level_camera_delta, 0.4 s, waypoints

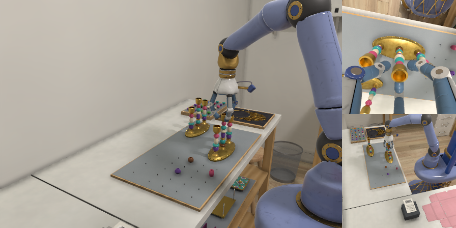R 201 351 981, 0 100 0, -79 0 -61, 35, tips 0 -25 146, 22 13 147, -22 13 147. Base. Camera 1330, 0 33 94, 100 0 0

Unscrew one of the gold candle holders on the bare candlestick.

R499500500500599500501t500500500i500500500m500500500 B500500500
